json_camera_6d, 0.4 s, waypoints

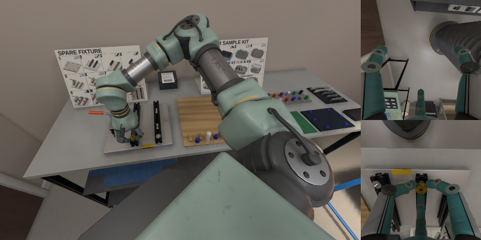R -201 72 577, 0 66 75, -94 -26 23, 23, tips 0 -18 147, 18 10 146, -17 10 146. L -436 222 109, 0 66 75, 73 -51 45, 142, tips 0 82 147, 71 -41 147, -71 -41 147. Base. Head -43 49. Camera 552, 0 -66 -75
{"right": {"position": [-0.201, 0.072, 0.577], "rotation": [-0.348, 0.707, -0.616, -0.938, -0.263, 0.227], "gripper": 0.023, "thumb": [0.000, -0.018, 0.147], "index": [0.018, 0.010, 0.146], "middle": [-0.017, 0.010, 0.146]}, "left": {"position": [-0.436, 0.222, 0.109], "rotation": [-0.679, -0.554, 0.482, 0.734, -0.512, 0.446], "gripper": 0.142, "thumb": [0.000, 0.082, 0.147], "index": [0.071, -0.041, 0.147], "middle": [-0.071, -0.041, 0.147]}, "base": [0.000, 0.000, 0.000], "head": [-0.744, 0.851]}

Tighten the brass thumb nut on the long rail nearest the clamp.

{"right": {"position": [-0.201, 0.071, 0.576], "rotation": [-0.604, 0.601, -0.523, -0.797, -0.456, 0.397], "gripper": 0.000, "thumb": [0.000, -0.003, 0.140], "index": [0.001, 0.001, 0.137], "middle": [0.000, -0.001, 0.137]}, "left": {"position": [-0.436, 0.222, 0.109], "rotation": [-0.679, -0.555, 0.481, 0.734, -0.511, 0.447], "gripper": 0.142, "thumb": [0.000, 0.082, 0.147], "index": [0.071, -0.041, 0.147], "middle": [-0.071, -0.041, 0.147]}, "base": [0.000, 0.000, 0.000], "head": [-0.744, 0.851]}
